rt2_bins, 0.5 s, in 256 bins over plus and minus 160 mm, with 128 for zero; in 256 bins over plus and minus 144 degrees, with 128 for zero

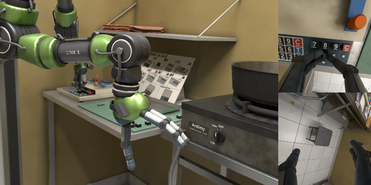R 334 -397 150, 48 -34 -81, 66 -47 59, 126, tips 0 -75 146, 12 74 147, -12 74 147. L 141 695 69, -2 4 -100, 52 -85 -4, 8, tips 0 13 146, 12 -13 147, -12 -12 147. Base. Camera 185 -1006 423, 17 96 -21, 99 -16 5

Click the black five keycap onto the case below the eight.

0 128 128 128 128 128 128 0 128 128 128 128 128 128 128 128 128 128 128 126 128 128 128 245 128 128 128 128 129 128 128 129 128 128 128 128
